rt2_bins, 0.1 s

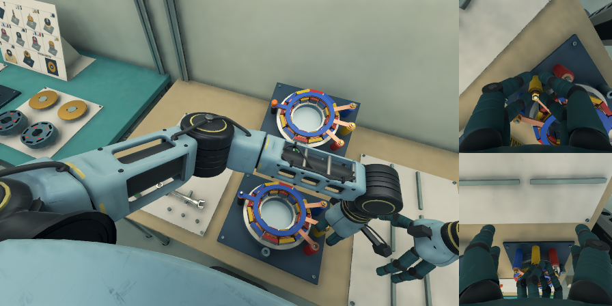R 351 -291 987, 0 26 -97, -100 1 0, 112, tips 19 -66 132, 19 66 131, -19 66 131, -19 -66 131. L 340 -166 971, -5 -6 -100, -74 67 0, 7, tips 19 11 131, 19 -12 131, -19 -13 132, -19 13 132. Base. Camera 118 24 1531, 51 21 -83, 38 -93 0

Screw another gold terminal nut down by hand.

0 128 128 128 128 128 128 0 128 128 128 128 128 128 128 128 128 128 128 128 127 129 128 128 128 112 238 128 128 128 128 128 128 128 128 128 128 128 127 128 128 128
